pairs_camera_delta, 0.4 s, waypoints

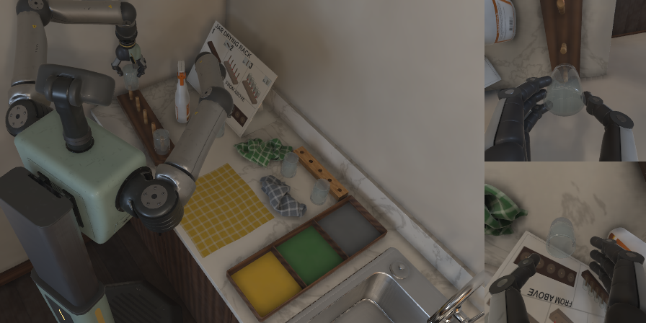R -102 -194 1848, -3 49 87, -97 -21 8, 80, tips 0 -50 145, 23 47 147, 0 48 147, -23 48 147. L -438 -352 1839, -14 51 85, -92 24 -30, 53, tips 0 34 145, 23 -29 146, 0 -36 146, -23 -27 147. Base. Camera 2320, 8 -64 -76

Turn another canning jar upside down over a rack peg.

R: position x=+0 y=+1 z=+0 rotation rx=-0.1 ry=+0.0 rz=+0.0 thumb thumb_x=+0 thumb_y=+0 thumb_z=+0 index index_x=+0 index_y=+0 index_z=+0 middle middle_x=+0 middle_y=+0 middle_z=+0 ring ring_x=+0 ring_y=+0 ring_z=+0 | L: position x=-19 y=-18 z=+24 rotation rx=+0.3 ry=+0.0 rz=+0.1 grip=-15 thumb thumb_x=+0 thumb_y=-13 thumb_z=-3 index index_x=+0 index_y=+8 index_z=-2 middle middle_x=+0 middle_y=+7 middle_z=-1 ring ring_x=+0 ring_y=+7 ring_z=-1 | base forward=+0 left=+0 turn_left=+0.0
